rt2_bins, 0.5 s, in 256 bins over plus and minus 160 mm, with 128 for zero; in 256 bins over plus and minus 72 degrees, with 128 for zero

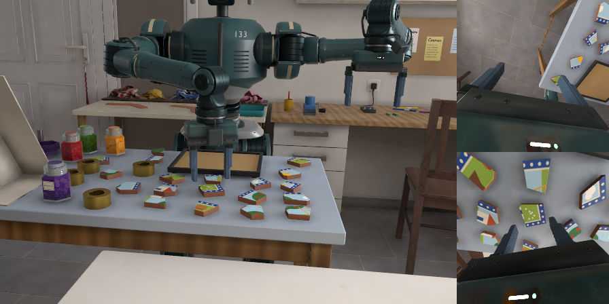R 538 3 49, 0 0 -100, -30 95 0, 64. L 397 391 202, 0 0 -100, 0 -100 0, 110. Base. Camera 1405 65 343, -96 -3 -27, -3 100 2

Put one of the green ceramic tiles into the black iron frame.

0 123 128 124 127 128 127 106 128 128 128 128 128 128 0 128 128 128
